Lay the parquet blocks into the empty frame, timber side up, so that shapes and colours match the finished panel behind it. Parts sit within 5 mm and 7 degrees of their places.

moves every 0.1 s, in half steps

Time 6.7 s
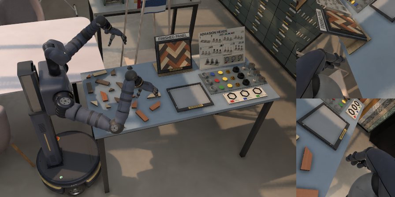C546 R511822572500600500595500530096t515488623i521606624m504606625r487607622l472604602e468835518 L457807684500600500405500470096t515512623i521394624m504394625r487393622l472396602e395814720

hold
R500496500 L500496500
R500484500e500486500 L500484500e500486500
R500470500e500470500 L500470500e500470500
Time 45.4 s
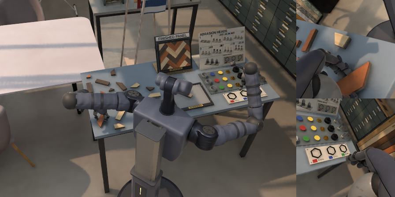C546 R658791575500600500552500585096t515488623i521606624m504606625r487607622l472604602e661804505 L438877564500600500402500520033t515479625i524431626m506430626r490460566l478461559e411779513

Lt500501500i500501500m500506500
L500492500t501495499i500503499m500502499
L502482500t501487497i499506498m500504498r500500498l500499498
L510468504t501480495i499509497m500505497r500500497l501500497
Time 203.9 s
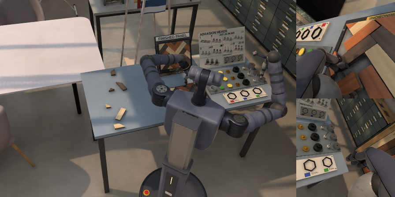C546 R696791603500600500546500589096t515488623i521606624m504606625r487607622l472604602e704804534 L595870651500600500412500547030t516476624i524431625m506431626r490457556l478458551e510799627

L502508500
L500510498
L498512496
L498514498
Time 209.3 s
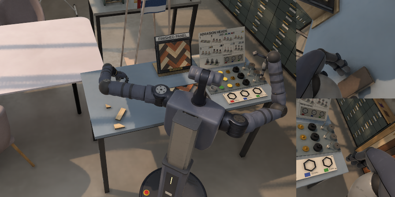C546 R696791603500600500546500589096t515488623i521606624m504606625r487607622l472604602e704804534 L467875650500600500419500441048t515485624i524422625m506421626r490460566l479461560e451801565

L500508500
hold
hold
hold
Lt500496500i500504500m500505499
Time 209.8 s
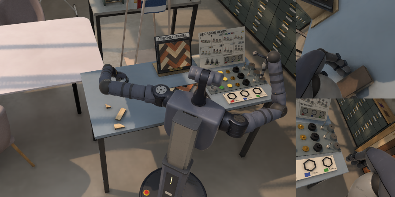C546 R696791603500600500546500589096t515488623i521606624m504606625r487607622l472604602e704804534 L467876650500600500419500441048t515485624i524422625m506422626r490460566l479461560e451801565

Li500505500
Lt500496500i500505500m500505500
Lt500496500i500505500m500504500
Li500505500m500504500
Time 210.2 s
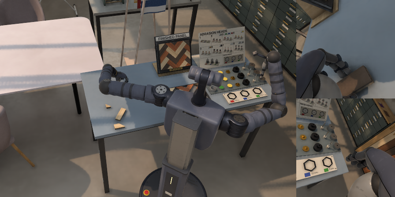C546 R696791603500600500546500589096t515488623i521606624m504606625r487607622l472604602e704804534 L467876650500600500419500441037t515480624i524429625m506428625r490460566l479461560e451801565

Lt500497500i500505500m500505500
Lt500496500i500505500m500505500
Lt500501500i499500500m500505500
Lt500497500i499502500m500501500
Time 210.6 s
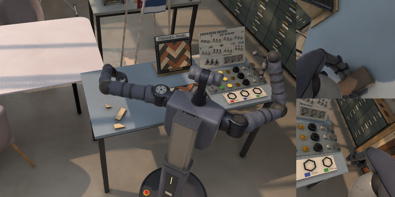C546 R696791603500600500546500589096t515488623i521606624m504606625r487607622l472604602e704804534 L467876650500600500419500441034t515480624i524431626m506432626r490460566l479461560e451801565

Lt501490498i499505498m500503498r500500498l500500498
Lt501482496i499508498m500505497r500500497l501500497
Lt501482496i499508498m499507497
Li499509498m499508498r500500497l501499497
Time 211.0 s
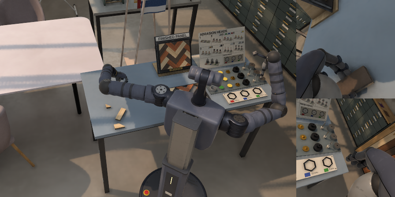C546 R696791603500600500546500589096t515488623i521606624m504606625r487607622l472604602e704804534 L467876650500600500419500441031t515477624i523432625m506432625r490460563l479461557e451801565

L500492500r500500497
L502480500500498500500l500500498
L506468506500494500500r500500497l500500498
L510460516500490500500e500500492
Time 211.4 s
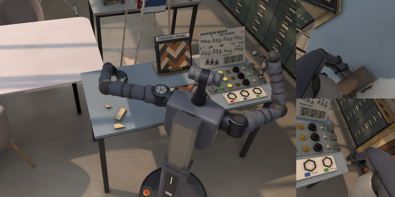C546 R696791603500600500546500589096t515488623i521606624m504606625r487607622l472604602e704804534 L467872651500600500421500439031t515478624i523432625m506432625r490460560l479460554e451800564

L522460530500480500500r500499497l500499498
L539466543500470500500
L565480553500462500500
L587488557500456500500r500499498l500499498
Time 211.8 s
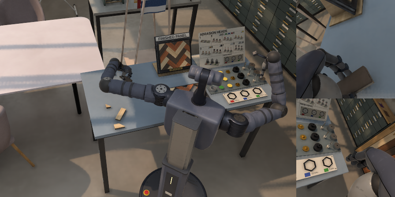C546 R696791603500600500546500589096t515488623i521606624m504606625r487607622l472604602e704804534 L478866660500600499437500422031t515478624i523432625m506432625r490459558l479459553e452798567

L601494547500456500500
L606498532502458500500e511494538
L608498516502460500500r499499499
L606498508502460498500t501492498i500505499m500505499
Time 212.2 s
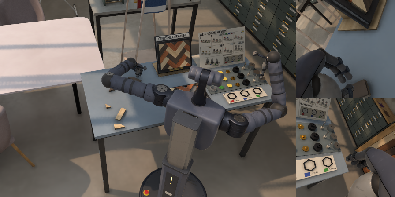C546 R696791603500600500546500589096t515488623i521606624m504606625r487607622l472604602e704804534 L500865667500600500463500407007t516462621i522441623m506439623r490458556l478458551e454796575

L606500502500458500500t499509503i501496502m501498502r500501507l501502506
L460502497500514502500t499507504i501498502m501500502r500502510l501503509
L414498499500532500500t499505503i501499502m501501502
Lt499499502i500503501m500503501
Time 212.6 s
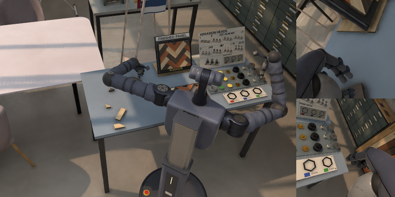C546 R696791603500600500546500589096t515488623i521606624m504606625r487607622l472604602e704804534 L498865667499600499461499408013t515468624i524440625m507440625r490460565l479461559e455796577

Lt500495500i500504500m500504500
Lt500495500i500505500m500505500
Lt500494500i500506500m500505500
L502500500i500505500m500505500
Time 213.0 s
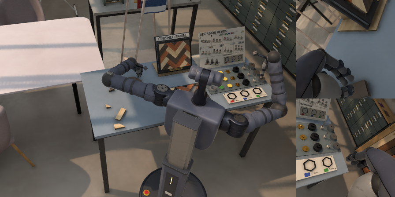C546 R696791603500600500546500589096t515488623i521606624m504606625r487607622l472604602e704804534 L498865667499600499460499408002t515462625i524445626m507446625r490460566l479461560e454795576

L496502500500502500500t500505500i500496500m500494500
L484514504500512500500t500514500i500482501m500484500
L476526510500524500500t500522500i500478501m500481500
L474530514502526498500t500518500i500484499m500482500
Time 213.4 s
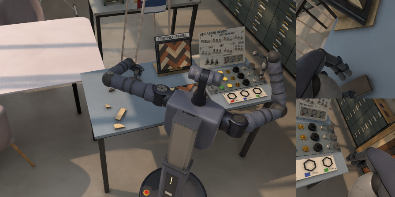C546 R696791603500600500546500589096t515488623i521606624m504606625r487607622l472604602e704804534 L494869668500600499450499413033t515477625i524428627m507431625r490460566l479461560e455796577

L478524516502522498500i500490499
L486514508500514500500
L494504502i500497500
hold
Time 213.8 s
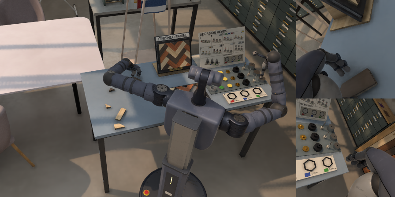C546 R696791603500600500546500589096t515488623i521606624m504606625r487607622l472604602e704804534 L492872670500600500443500418047t515484625i524422626m507423625r490460566l479461560e456796579

hold
hold
hold
L500512498
L500524498
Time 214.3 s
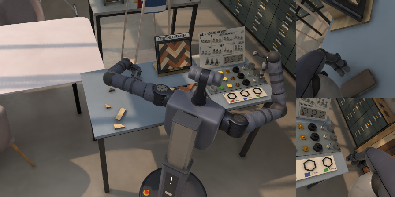C546 R696791603500600500546500589096t515488623i521606624m504606625r487607622l472604602e704804534 L492872669500600500443500418047t515484625i524422625m507422625r490460566l479461560e456796580

L500526500
L500518500
L498508500
hold
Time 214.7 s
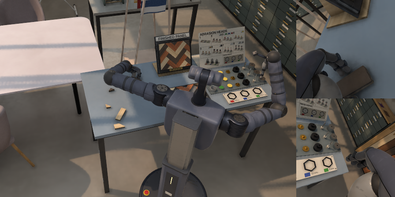C546 R696791603500600500546500589096t515488623i521606624m504606625r487607622l472604602e704804534 L492876669500600500443500418047t515484625i524422625m507422625r490460566l479461560e456797581

hold
hold
Lt500495500i500504500m500504500
Lt500494500i500505500m500505500
Li500505500
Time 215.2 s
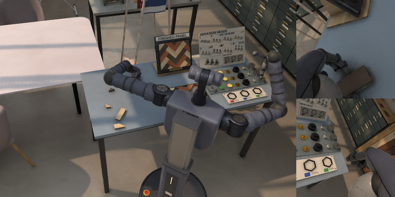C546 R696791603500600500546500589096t515488623i521606624m504606625r487607622l472604602e704804534 L492876670500600500443500418041t515481625i524425626m507425625r490460566l479461560e456797581

Lt500495500i500505500m500505500
Lt500496500i500505500m500505500
Lt500496500i500505500m500505500
L500498500t500500499i500503500m499500500
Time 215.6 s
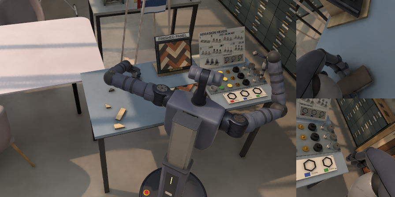C546 R696791603500600500546500589096t515488623i521606624m504606625r487607622l472604602e704804534 L492876669500600500443500418033t515478625i524430626m507430626r490460566l479461560e456797581

L500492500t500493498i500503499m499502499l500500499
L502482500t501486497i499505499m499505498r500500497l500500498
L504468502502496500500t502481496i499508498m500508497l501500497
L510460504500490500500r500500497
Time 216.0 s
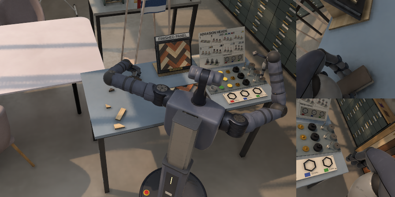C546 R696791603500600500546500589096t515488623i521606624m504606625r487607622l472604602e704804534 L492873670500600500444500417031t515476624i524430626m506430625r490460564l479461558e456796580

L524460508500480500500t501483496i499510498m500509497r500500497l501499497
L538466507500470500500
L558478501500464500500r500500497l500500498
L576490495498460500500r500499497l500500498
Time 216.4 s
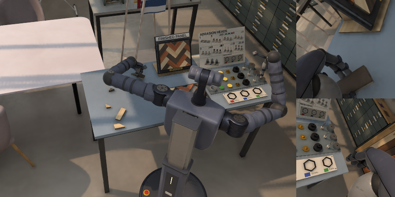C546 R696791603500600500546500589096t515488623i521606624m504606625r487607622l472604602e704804534 L500866671500600500461500408030t515476624i524431626m506430625r490460561l479461555e456796580

L594496485498458500500
L604496477500456500500r500499497l500499498
L612498468502454500500
L616500464502450500500
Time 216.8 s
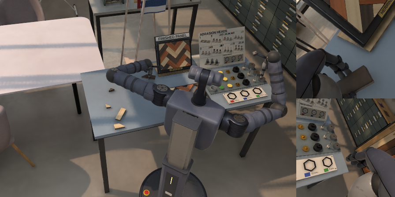C546 R696791603500600500546500589096t515488623i521606624m504606625r487607622l472604602e704804534 L521865666500600500492500400030t515476624i524431626m506430625r490459558l479460553e461797589

L615500460500446500500r500499498l500499499e563512591
L613500454500444500500e585508601
L607498448500444500500e599508599
L601500441498442500500e611514592
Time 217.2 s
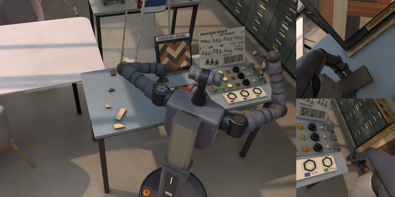C546 R696791603500600500546500589096t515488623i521606624m504606625r487607622l472604602e704804534 L545865657500600501531501405030t515476624i524431626m506430625r490458556l478459552e477800609

L589500443498440500500e615518580
L575502453498440502500e617520566
L557502457498440502500e601514549
L541502455498444500500e585498535
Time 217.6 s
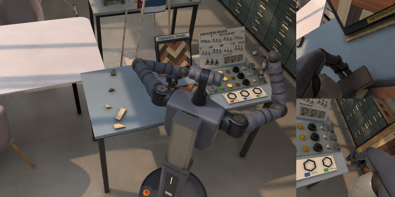C546 R696791603500600500546500589096t515488623i521606624m504606625r487607622l472604602e704804534 L561865646500600501568501427030t515476624i524431626m506430625r490458556l478459552e500803623

L527506456498450500500e566486525
L515512460498460500500e552484517
L508516468498472500500e534492510
L504518478498482500500e522496506
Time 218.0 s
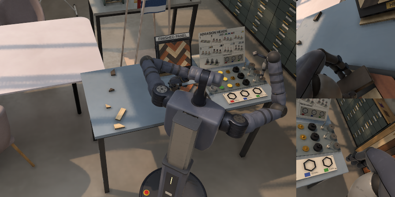C546 R696791603500600500546500589096t515488623i521606624m504606625r487607622l472604602e704804534 L566867638500600501587500450030t515476624i524431626m506430625r490458556l478459552e511801627

L502514488498490500500e512500502
Le502502500
L500502498
hold
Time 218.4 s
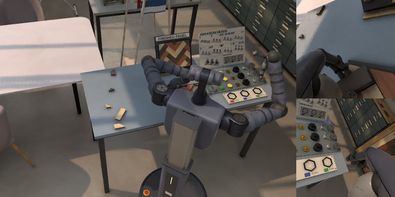C546 R696791603500600500546500589096t515488623i521606624m504606625r487607622l472604602e704804534 L566869636500600500589500454030t515476624i524431626m506430625r490458556l478459552e513801627

hold
L500502502
L498504500500502500500e502488502
L498506500e502484502
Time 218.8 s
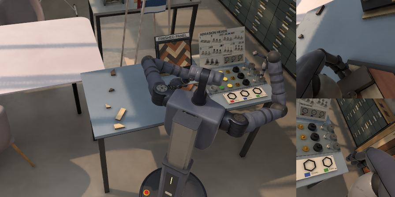C546 R696791603500600500546500589096t515488623i521606624m504606625r487607622l472604602e704804534 L566870636500600500589500454030t515476624i524431626m506430625r490458556l478459552e513800627

L500506500e506486502
L500506500e504498500
L500508498e502506500
L500506498500498500500e502504500
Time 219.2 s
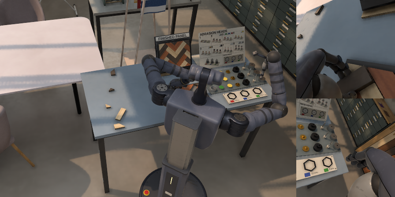C546 R696791603500600500546500589096t515488623i521606624m504606625r487607622l472604602e704804534 L566871636500600500589500453030t515476624i524431626m506430625r490458556l478459552e513799627

L502502500e506498502
Le502500500
hold
hold
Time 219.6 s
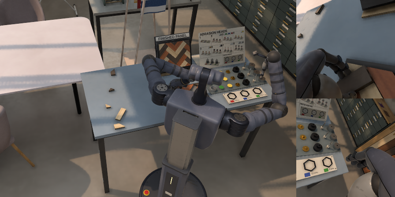C546 R696791603500600500546500589096t515488623i521606624m504606625r487607622l472604602e704803533 L566871636500600500589500454030t515476624i524431626m506430625r490458556l478459552e514799627

hold
hold
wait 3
Lt502485497i499508498m500507498r500499500l500499499
Lt501494499i499503499m500503499l500499500
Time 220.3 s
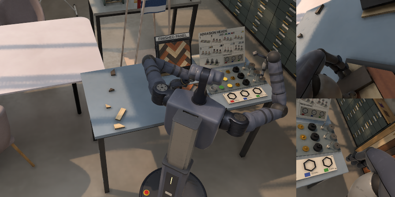C546 R696791603500600500546500589096t515488623i521606624m504606625r487607622l472604602e704804533 L566872636500600500589500454031t515476624i524431626m506430625r490458556l478459551e514799627

Lt500501500i500499500m500499500r500501500l500500501
Lt500502500i500498500m500498500r500501500l500501501
Lt500503500i500497500m500497500
Lt500504500i500496500m500496500
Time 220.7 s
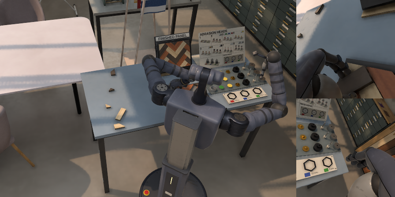C546 R696791603500600500546500589096t515488623i521606624m504606625r487607622l472604602e704804533 L566872636500600500589500454035t515479624i524429626m506428625r490458556l478459552e514799627

Lt500507500i500492500m500494500r500500503l501500502
Lt500505500i500494500r500501504
Lr500501507l501502505
hold
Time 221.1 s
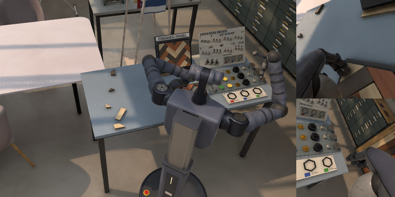C546 R696791603500600500546500589096t515488623i521606624m504606625r487607622l472604602e704804533 L566872636500600500589500454047t515484624i524422626m506423625r490459560l478460554e514799627

Lr500501504l500500503
L500492500r500500502l500500502
L500482500r500500502
L492476502500496500500e494476500
